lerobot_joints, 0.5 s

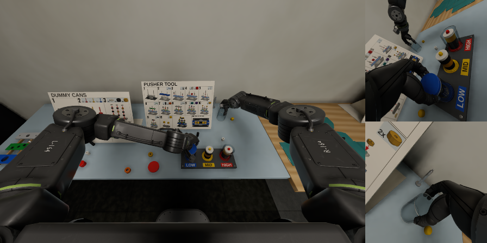R joints 78 29 -112 46 82 -29 31, 705 -272 75, 0 0 -100, 100 1 0, 52, tips 13 6 105, 20 71 105, 5 70 105, -8 34 52, -17 33 47. L joints 76 24 -107 116 32 -59 72, 413 -43 109, 0 0 -100, -77 64 0, 52, tips 12 -6 105, 21 -70 105, 5 -71 105, -8 -36 47, -18 -35 43. Torso joints 836. Base. Head 0 50. Camera 131 -1 652, 64 0 -77, 0 -100 0
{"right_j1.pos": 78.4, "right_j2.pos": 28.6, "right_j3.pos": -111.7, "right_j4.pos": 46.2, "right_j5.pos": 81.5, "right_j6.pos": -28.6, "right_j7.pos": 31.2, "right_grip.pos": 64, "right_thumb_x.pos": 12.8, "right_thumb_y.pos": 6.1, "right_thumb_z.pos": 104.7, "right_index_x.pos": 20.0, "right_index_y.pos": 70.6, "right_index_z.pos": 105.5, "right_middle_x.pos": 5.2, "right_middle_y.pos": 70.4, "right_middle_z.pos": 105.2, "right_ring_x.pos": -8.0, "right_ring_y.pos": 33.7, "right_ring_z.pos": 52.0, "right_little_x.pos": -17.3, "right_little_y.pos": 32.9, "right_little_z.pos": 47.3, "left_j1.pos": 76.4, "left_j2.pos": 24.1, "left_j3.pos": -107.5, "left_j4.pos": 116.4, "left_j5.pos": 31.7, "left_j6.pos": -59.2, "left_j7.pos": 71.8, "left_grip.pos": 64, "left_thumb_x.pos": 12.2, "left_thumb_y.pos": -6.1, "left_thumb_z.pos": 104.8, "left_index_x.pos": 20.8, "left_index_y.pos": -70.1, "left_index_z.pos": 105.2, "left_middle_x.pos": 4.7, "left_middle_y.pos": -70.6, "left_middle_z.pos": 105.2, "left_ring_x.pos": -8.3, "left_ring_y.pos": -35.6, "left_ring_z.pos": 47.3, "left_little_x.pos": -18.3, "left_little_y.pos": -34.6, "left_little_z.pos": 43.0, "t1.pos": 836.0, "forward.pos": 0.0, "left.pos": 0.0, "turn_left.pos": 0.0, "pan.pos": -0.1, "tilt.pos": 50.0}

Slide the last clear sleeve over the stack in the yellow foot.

{"right_j1.pos": 78.4, "right_j2.pos": 28.6, "right_j3.pos": -111.7, "right_j4.pos": 46.3, "right_j5.pos": 81.4, "right_j6.pos": -28.6, "right_j7.pos": 31.3, "right_grip.pos": 46, "right_thumb_x.pos": 13.9, "right_thumb_y.pos": 21.9, "right_thumb_z.pos": 103.7, "right_index_x.pos": 19.8, "right_index_y.pos": 62.8, "right_index_z.pos": 105.4, "right_middle_x.pos": 5.2, "right_middle_y.pos": 62.6, "right_middle_z.pos": 104.1, "right_ring_x.pos": -7.9, "right_ring_y.pos": 33.7, "right_ring_z.pos": 48.2, "right_little_x.pos": -17.5, "right_little_y.pos": 33.2, "right_little_z.pos": 43.5, "left_j1.pos": 76.8, "left_j2.pos": 24.1, "left_j3.pos": -107.2, "left_j4.pos": 116.8, "left_j5.pos": 32.1, "left_j6.pos": -59.6, "left_j7.pos": 71.7, "left_grip.pos": 46, "left_thumb_x.pos": 11.8, "left_thumb_y.pos": -21.2, "left_thumb_z.pos": 103.8, "left_index_x.pos": 19.0, "left_index_y.pos": -63.5, "left_index_z.pos": 105.4, "left_middle_x.pos": 4.8, "left_middle_y.pos": -63.0, "left_middle_z.pos": 104.2, "left_ring_x.pos": -8.3, "left_ring_y.pos": -35.6, "left_ring_z.pos": 47.0, "left_little_x.pos": -18.0, "left_little_y.pos": -34.7, "left_little_z.pos": 43.1, "t1.pos": 836.0, "forward.pos": 0.0, "left.pos": -0.3, "turn_left.pos": 0.0, "pan.pos": 0.0, "tilt.pos": 50.0}
